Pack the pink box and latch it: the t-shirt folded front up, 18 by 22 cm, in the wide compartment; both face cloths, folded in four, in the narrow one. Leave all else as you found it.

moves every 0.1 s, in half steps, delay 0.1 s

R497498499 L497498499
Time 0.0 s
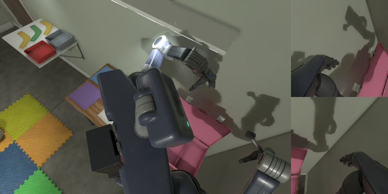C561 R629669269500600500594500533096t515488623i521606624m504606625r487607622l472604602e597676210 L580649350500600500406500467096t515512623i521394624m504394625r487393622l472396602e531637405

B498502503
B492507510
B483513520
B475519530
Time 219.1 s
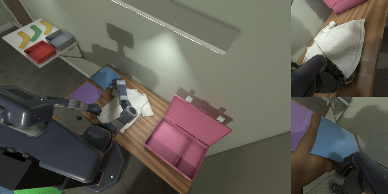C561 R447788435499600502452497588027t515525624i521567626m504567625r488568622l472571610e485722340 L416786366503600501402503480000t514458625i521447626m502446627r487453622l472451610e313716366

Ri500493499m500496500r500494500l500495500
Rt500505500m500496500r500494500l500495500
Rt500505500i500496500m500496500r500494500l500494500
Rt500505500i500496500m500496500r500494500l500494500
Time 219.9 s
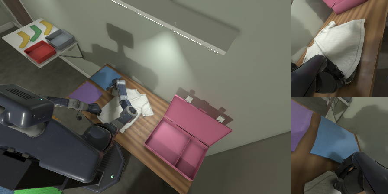C561 R447788435499600502452498588010t515533625i521557625m504559625r487556622l472559610e485722340 L416786366503600501402503480000t514458625i521447626m502446627r487453622l472451610e313716366

Rt500506500i500495500m500495500r500495500l500495500
Ri500495500m500495500r500495500l501495500
R501502496t500505500i500495500m500495500l501495500
Rt500507500i500494499m500495500
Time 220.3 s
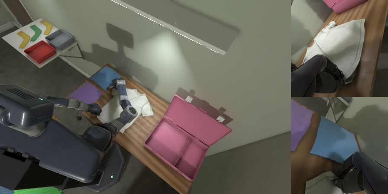C561 R447788435499600502452497588001t515538625i521553626m504554625r487549622l472552609e485722340 L416786366503600501402503480000t514458625i521447626m502446627r487453622l472451610e313716366

Rt500508499i500494498m500495500
Rt501505498i500495498m500499499
Rt501511496i499492497m500497498
Rt501515494i499490496m500496497
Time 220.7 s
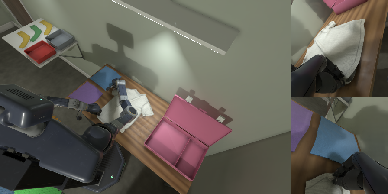C561 R447788435499600502452497588000t515539626i521553626m504551627r487547621l473549609e485722340 L416786366503600501402503480000t514458625i521447626m502446627r487453622l472451610e313716366

hold
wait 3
R499500498t502523491i498486494m501494497
R499498498t504534484i497480491m501491495
R499490498t505538481i497478490m501490495 L500498500
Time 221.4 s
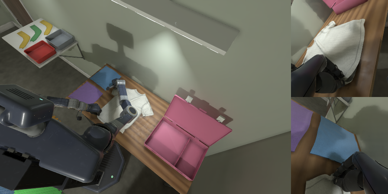C561 R447788435499600502452498588000t515540625i522552626m504551625r487547621l473549609e485722340 L416786366503600500402503480000t514458625i521447626m502446627r487453622l472451610e313716366

R498482501 L498498501
R494476506503500501500t505537480m502490495 L498496501
R491474510i497477489 L496496501
R488476515504500501500 L493496505
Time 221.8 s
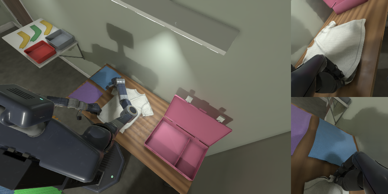C561 R446785437498600503452497588000t514542625i522552626m503550625r487547621l473549609e485721340 L416785367503600500402503480000t514458625i521447626m502446627r487453622l472451610e313715366

R486480520505500502500e491484516 L492496507
R482486521505500502500 L491496505
R484488521505500502500 L491496505
R485492516 L491496505
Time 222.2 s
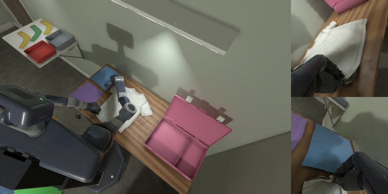C561 R443781441497600506452493588000t514542625i522552626m504551626r487547621l473549609e483719343 L414784368503600501402503480000t514458625i521447626m502446627r487453622l472451610e312713367

R490496514503502501500 L492498503
R493496509
R495496504503500501500 L498498501
R498498501 L500498500
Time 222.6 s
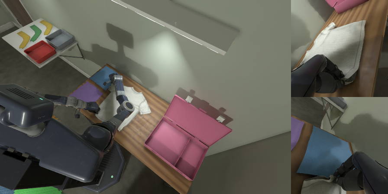C561 R440781445496600507453492588000t514542625i522552626m504551626r487547621l473549609e480717346 L413784369503600500402503480000t514458625i521447626m502446627r487453622l472451610e311711368

hold
hold
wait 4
L499506496500506500500
L495510498500512500500
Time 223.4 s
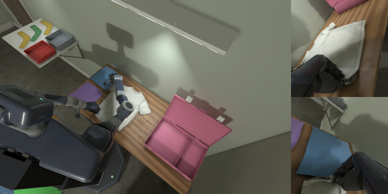C561 R440781445496600508453491588000t514542625i522552626m504551626r487547621l473549609e479717346 L413784370503600500402503480000t514458625i521447626m502446627r487453622l472451610e311711368

L496512499500514500500
L496510499500514500500
L497506499
hold
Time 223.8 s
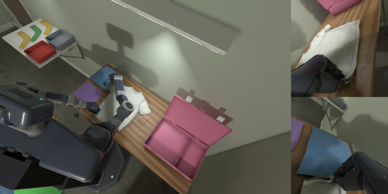C561 R440781445496600508453491588000t514542625i522552626m504551626r487547621l473549609e479717346 L412787370503600500401503490000t514458625i521447626m502446627r487453622l472451610e313705373

hold
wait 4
Lt506463481i498521490l500499500
Lt504475488i499513494m502506496r500495501l499495500
Lt502497497i500495500m502495498r499485501l499486501
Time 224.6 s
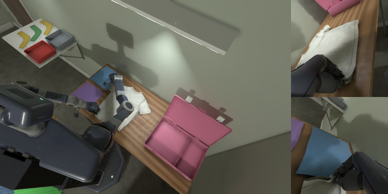C561 R440781445496600508453491588000t514542625i522552626m504551626r487547621l473549609e479717346 L412787370503600500400503491000t514458625i521447626m502446627r487453622l472451610e313704374

Lt501514499i500486500m501487499r500482500l500480500
Lt501518500i499483500m501487499r501487500l501483500
Lt500519501i499488499m501489500r501491499l501492499
Lt500508500i500496499m501496500l501497499
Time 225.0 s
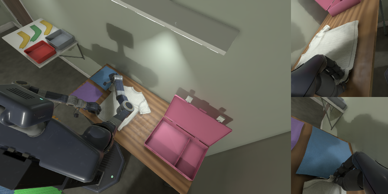C561 R440781445496600508453491588000t514542625i522552626m504551626r487547621l473549609e479717346 L412787370503600500400503491022t515471624i521433626m504434625r488435622l472431610e313704374

Lt500501500
Lm500501500
Li500501500
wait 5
L496498499500502500500
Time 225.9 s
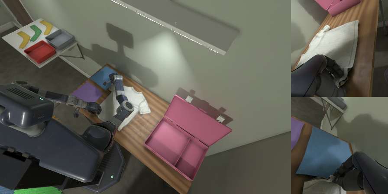C561 R440781445496600508453491588000t514542625i522552626m504551626r487547621l473549609e479717346 L412787370503600500400503491027t515474624i521432625m504432625r488432621l473430609e313704374

L492496501500504500500
L486492503500510500500
L480486503500514500500
L481476507500518500500
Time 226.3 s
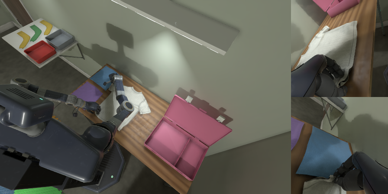C561 R440781445496600508453491588000t514542625i522552626m504551626r487547621l473549609e479717346 L410786370503600500400503495027t515474624i521432625m504432625r488432621l473430609e314699377

L486466507500520500500
L494464506501516502500
L498470501500512500500
L499478496500508500500
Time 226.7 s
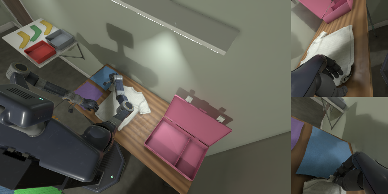C561 R440781445496600508453491588000t514542625i522552626m504551626r487547621l473549609e479717346 L406780372503600500400503508027t515474624i521432625m504432625r488432621l473430609e324676387

L499486498
hold
hold
hold
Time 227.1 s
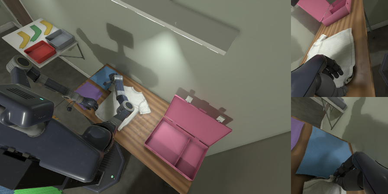C561 R440781445496600508453491588000t514542625i522552626m504551626r487547621l473549609e479717346 L406776373503600500401503511027t515474624i521432625m504432625r488432621l473430609e331667389

hold
hold
L501500496
hold
L501500496
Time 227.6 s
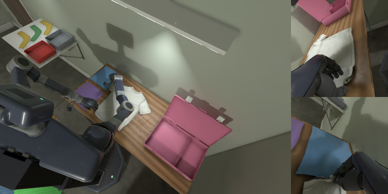C561 R440781445496600508453491588000t514542625i522552626m504551626r487547621l473549609e479717346 L406777372503600500401503511027t515474624i521432625m504432625r488432621l473430609e331667389

hold
hold
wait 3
Le504500501
hold
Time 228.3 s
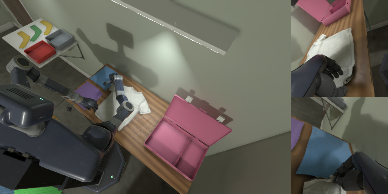C561 R440781445496600508453491588000t514542625i522552626m504551626r487547621l473549609e479717346 L406777372503600500401503511027t515474624i521432625m504432625r488432621l473430609e330668389

Le507498502
L501500497500502500500e507496502
hold
hold
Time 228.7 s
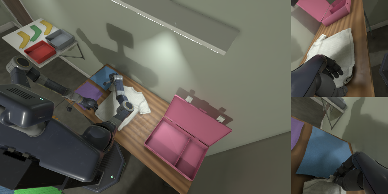C561 R440781445496600508453491588000t514542625i522552626m504551626r487547621l473549609e479717346 L406777372503600500401503512027t515474624i521432625m504432625r488432621l473430609e330668389

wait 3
Le500500500
Le500500500
Le500500500
Le495506498
Le493506498
Le493508498
Le493508498
Le490508497
Le490510497
Le488510496
Le486514497
L502500499500502500500e511496502
L505502502500506500500e519494506
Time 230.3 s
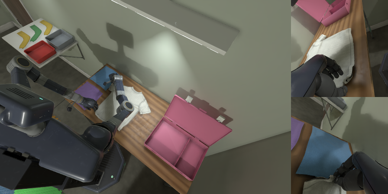C561 R440781445496600508453491588000t514542625i522552626m504551626r487547621l473549609e479717346 L406777372503600500401503512027t515474624i521432625m504432625r488432621l473430609e330668389

L509506507500514500500e524496508
L510512511500520500500e520510508
L510518511500524500500e501530504
L511522513500526500500e478558497
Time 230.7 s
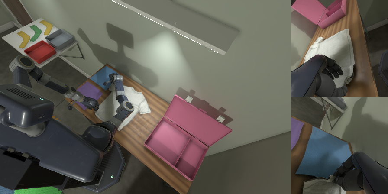C561 R440781445496600508453491588000t514542625i522552626m504551626r487547621l473549609e479717346 L408779374503600499402503522027t515474624i521432625m504432625r488432621l473430609e334668390

L508530510501522502500e413642459
L503534509501518502500
L500538513505512502500
L498528507503508501500
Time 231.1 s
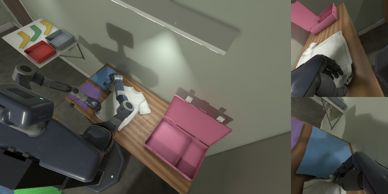C561 R440781445496600508453491588000t514542625i522552626m504551626r487547621l473549609e479717346 L410784376503600497408504538027t515474624i521432625m504432625r488432621l473430609e324688386

L504514499
L504508499
L501504497502502499500
hold
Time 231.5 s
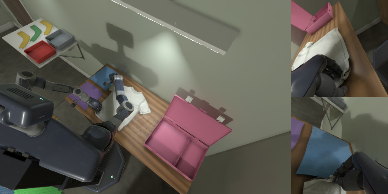C561 R440781445496600508453491588000t514542625i522552626m504551626r487547621l473549609e479717346 L410789377503600498409503541027t515474624i521432625m504432625r488432621l473430609e324694384

Lm499500500
hold
Lt500495500i500504500m500505500r500504500l500505500
hold
Li500504500r500504500l500505500
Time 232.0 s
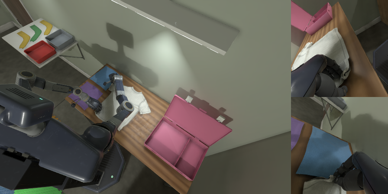C561 R440781445496600508453491588000t514542625i522552626m504551626r487547621l473549609e479717346 L410789377503600499409503542026t515474624i521433625m504433625r488432621l472431609e324694384

Lt500494500i500504500m500505500r500504500l500505500
Li500504500m500505500r500504500l500505500
Lt500494499i500504500r500504500l500505500
L501504497t499492499i500505500m500505500r500504500l500505500
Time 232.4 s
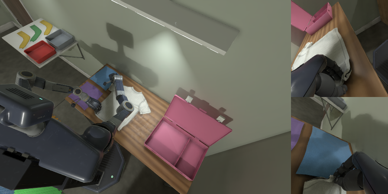C561 R440781445496600508453491588000t514542625i522552626m504551626r487547621l473549609e479717346 L410788377503600499409503542018t516471625i521438625m504439625r488438621l472438609e324694384

Li500505500m500505500r500504500l500505500
Lt500495500i500505500m500505500r500504500l500505500
Lt500496500i500505500m500505500r500504500l500505500
Lt500496500i500505500m500505500r500504500l500505500
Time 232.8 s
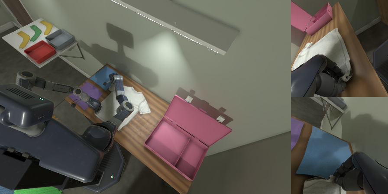C561 R440781445496600508453491588000t514542625i522552626m504551626r487547621l473549609e479717346 L410788377503600499409503542005t515464624i521444625m504445625r488443621l472444609e324694384

Lt500495500i500505500m500505500r500504500l500505500
Lt500494500i500506500m500505500r500505500l501504500
Lt500492500i500506499m500506500r500505500
Lt500493498i500504499m500502499r500506500
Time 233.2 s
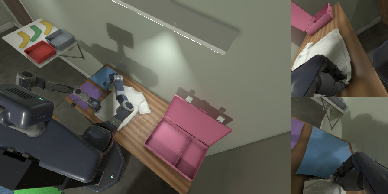C561 R440781445496600508453491588000t514542625i522552626m504551626r487547621l473549609e479717346 L411788377503600499409504542000t515463626i521447626m504449626r488448621l472450609e324694384

Lt501488496i499507498m500504498r500504500
Lt502483494i499510496m500505497
hold
Li499509497
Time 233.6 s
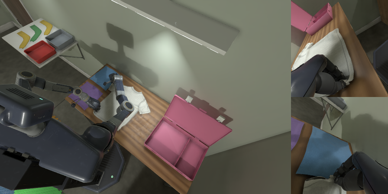C561 R440781445496600508453491588000t514542625i522552626m504551626r487547621l473549609e479717346 L410788377503600499409504542000t514462626i522449626m503450626r488453622l473451609e324694384

Lm501505498
hold
hold
R501496497 L497500497t502480493i498509496m501506497
R503492497 L494496496t504470487i497515493m501509496
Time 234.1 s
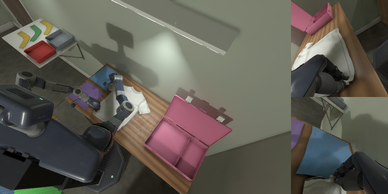C561 R440781445496600508453491588000t514542625i522552626m504551626r487547621l473549609e479717346 L410788377503600499409503542000t514462626i522450626m504450626r488453622l473451609e324694384

R508486493499500504500 L491486493t505460480i497520490m501511494
R512480487500500506500 L491476488501500502500i496521490m501512494
R521474482505500507500 L499472485505500507500i495520491
R528468477508500510500 L506472483508500510500
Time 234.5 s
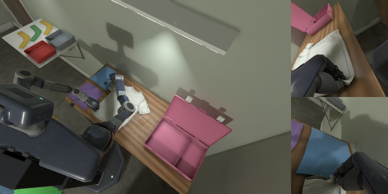C561 R442778444493599508453490588000t514542625i522552626m504551626r487547621l473549609e482718345 L409786376503600499409503542000t513460625i522450626m502450626r488453622l473451609e322691384

R535468472509500512500 L512474481509500512500t506462480
R538470469509500512500 L516478479509500514500t506461480i497520490
R540476469507500512500 L518482479509500514500
R541480466509500512500 L520486480509500514500
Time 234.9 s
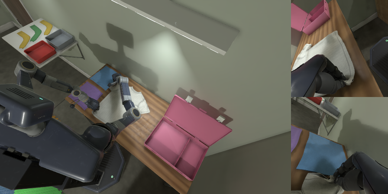C561 R448772439486598514454481587000t514542625i522552626m504551626r487547621l473549609e491722336 L410780373494600505409492542000t513460625i522450625m503450626r488453622l473451609e335675391

R541484466509500512500e528522454 L521488482511500513500e618430502
R541486466509498514500 L523490477509500512500e604446494
R541490466509498514500 L521492469505502513500e544498499
R541492466509500512500 L520498474507502514500e481556511
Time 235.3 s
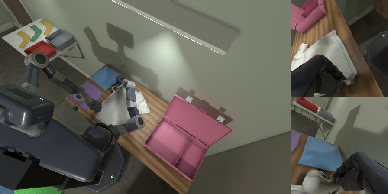C561 R457768432476595520456471585000t514542625i522552626m504551626r487547621l473549609e497728325 L415778369484598512411480541000t513459625i521449626m503450626r488453622l473451609e359659392

R540498469509500512500 L520506474510502511500e429628515
R538502471509500512500 L521502486512498509500e406676498
R536510470508500510500 L521498499512496509500e441648485
R537514467508500510500 L518502496510498509500e496590484
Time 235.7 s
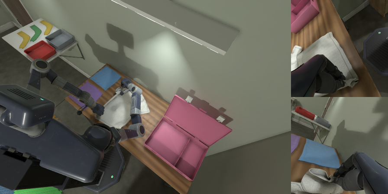C561 R466767426468591527460461583000t514542625i522552626m504551626r487547621l473549609e497733315 L420778364476595518414470541000t513459625i521449626m503449626r488453622l473451609e348683393

R541522466506500511500 L518510485510500511500e521568486
R542524470506500511500 L519512482510500511500e525570480
R537528472508500510500 L516512486508500510500e525564480
R532530471508500510500 L514512486505500509500e525554480
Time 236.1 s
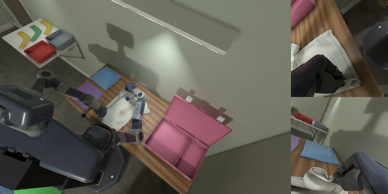C561 R475772419461586532463454581000t514542625i522552626m504551626r487547621l473549609e495737308 L424779363468591525416461537000t513459625i521449626m503449626r488453622l473451609e349701390

R530530472506500511500 L512512487507500508500e525544482
R529530475505500509500 L510514488507500508500e525536482
R525528480505500507500 L509514488505500507500e521528486
R518524485504498505500 L507510491503500503500
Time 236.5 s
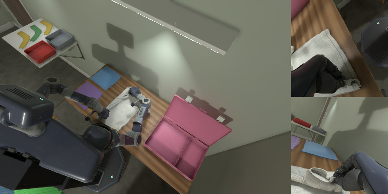C561 R482778414455581537467447578000t514542625i522552626m504551626r487547621l473549609e493740305 L426782360462588529419453535000t513458625i521449626m503449626r488453622l473451609e355712385

R511518490503498503500 L504508494503500501500e509518490
R506508494 L501504497503500501500e502520489
R501502496
R499500498
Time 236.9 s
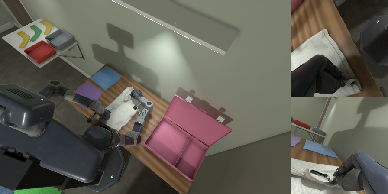C561 R485782412452579538468444576000t514542625i522552626m504551626r487547621l473549609e492740305 L428784359460586530420451534000t513458625i521449626m503449626r488453622l473451609e357716383

hold
L499500498
hold
hold
R497496499 L497500499
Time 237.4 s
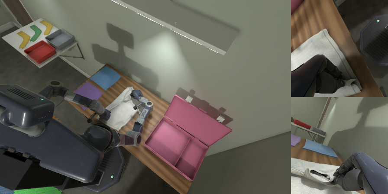C561 R485783412452579538468444576000t514542625i522552626m504551626r487547621l473549609e492740305 L428784359460586531420451534000t513458625i521449626m503449626r488453622l473451609e357716383

R496496499 L496498499
hold
hold
hold
R497500499 L501500497e497510492
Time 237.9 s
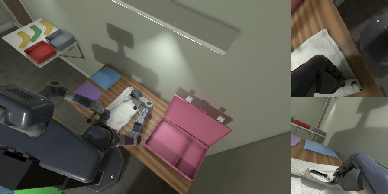C561 R485782412452579538468444576000t514542625i522552626m504551626r487547621l473549609e492740305 L427784359460586531420451534000t513458625i521449626m503449626r488453622l473451609e357716383

R497500499499500498500 L502500495497500499500
R497502499498500494500 L505502492496500495500e493522486
R496504499495500493500 L511502490495500493500e492528484
R496504499495500493500 L513502489495500493500e494526483
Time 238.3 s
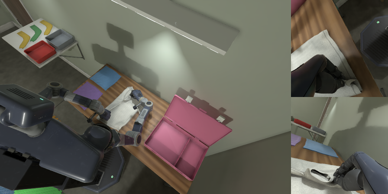C561 R485783412453580538467445577000t514542625i522552626m504551626r487547621l473549609e492740305 L428784359461587530419452534000t513458625i521449626m503449626r488453622l473451609e356719381

R498502501495502493500 L511502490495500493500e496522482
R499502498 L507502491e494520483
R497502499497500497500 L504502494499500496500
Le497510491
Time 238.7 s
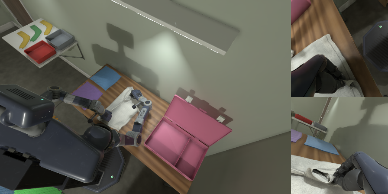C561 R484784412457583535465449579000t514542625i522552626m504551626r487547621l473549609e493740305 L431785356465590526417457536000t513458625i521449626m503449626r488453622l473451609e355724377

R497498499
hold
hold
hold
hold
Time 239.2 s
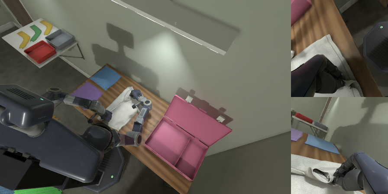C561 R484784412458584534465451579000t514542625i522552626m504551626r487547621l473549609e493740305 L432785356466590526417458536000t513458625i521449626m503449626r488453622l473451609e354725376

Rt505536481l500501500 Lt506463481
Rt504525488i498486494m500496497r500505501l498505501 Lt505475488i499513494m501505496r499494501l498495501
Rt502502497i499503499m499508499r499515501l498511501 Lt503498497i500496499m501492499r500489500l498489501
Rt501486500i499515500m500512500r499518500l499517500 Lt502514499i499485500m501485499r499480500l499480501
Rt501482500i499517499m500514500r501513500l501517499 Lt501518499i499482500m501486499r500486500l500486500
Rt501481501i500516499m500513501r501509499 Lt501519501i498484500m501487500r500491500
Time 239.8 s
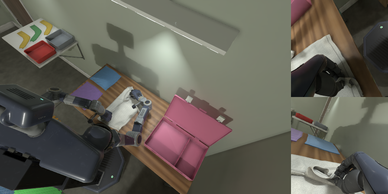C561 R484784412458584534465450579008t515537624i521559626m504559625r487562622l471562610e493740305 L432785356466590526417458536008t515463623i522441626m504439625r487439622l471436610e354725376

Rt500492500i500506499m500507500l501506499 Lt500508501i499494500m500495500r501495500l501495499
Rt500499500i500501500
Rl500501500 Lt500498500i500502500
Lr500499500
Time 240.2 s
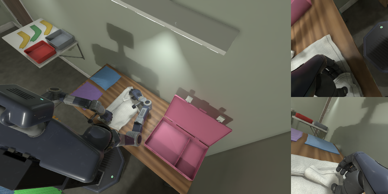C561 R484784412458584534465450579030t515524624i521569625m504569625r488568621l472570609e493740305 L432785356466590526417458536030t515476625i520431626m504431625r488432622l472429610e354725376

Ri500499500 Lt500499500
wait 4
R502494495499500498500 L502496495499500498500
R507490491496500495500 L507492491497500497500
R512484485494500489500 L514486486493500492500
